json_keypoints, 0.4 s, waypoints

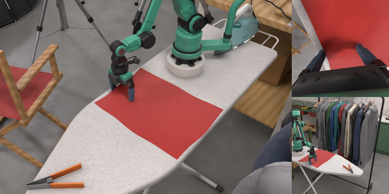R 142 -246 896, 2 2 -100, 72 70 3, 76. Camera 941 -236 1622, -73 6 -68, 9 100 0
{"arm": {"points": [138.7, -249.1, 1015.7, 107.2, -279.5, 894.1, 176.2, -212.8, 897.5]}}

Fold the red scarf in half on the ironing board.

{"arm": {"points": [145.0, -242.0, 1041.6, 125.1, -261.1, 915.3, 193.2, -195.3, 931.1]}}
